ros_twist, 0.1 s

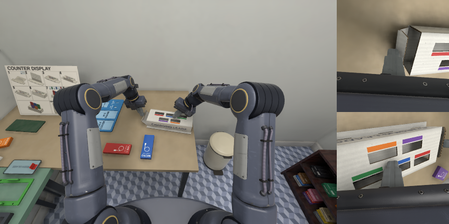R 578 -18 866, 7 53 -84, 12 84 54, 0. L 604 180 849, -3 -24 -97, -13 -96 24, 0. Base. Head 2 47. Camera 51 4 1466, 68 2 -73, 3 -100 0

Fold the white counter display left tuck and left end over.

right_twist: {linear: {x: 0.000, y: 0.000, z: 0.000}, angular: {x: 0.00, y: 0.00, z: 0.00}}
right_gripper: {position: 0.000}
left_twist: {linear: {x: -0.003, y: -0.024, z: 0.008}, angular: {x: 0.40, y: -0.09, z: 0.02}}
left_gripper: {position: 0.000}
cmd_vel: {linear: {x: 0.000, y: 0.000}, angular: {z: 0.00}}
head: {pan: 0.00, tilt: 0.00}
